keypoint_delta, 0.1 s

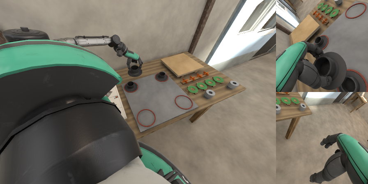R 562 262 -8, 0 100 0, 67 0 75, 84, tips 15 -3 125, 24 96 126, 6 97 125, -10 40 66, -21 40 59. L -42 403 561, 0 100 0, -97 0 -23, 51, tips 15 -12 124, 24 -78 125, 6 -79 125, -10 -42 56, -22 -41 51. Base. Head 52 48. Camera 587, -4 77 64, 100 5 0

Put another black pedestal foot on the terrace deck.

R500500500t500500500i500500500m500500500r500500499l500500500 L540507482513500509486500494t503466492i498518497m500518495r500500500l501500500 B500500500 E499500
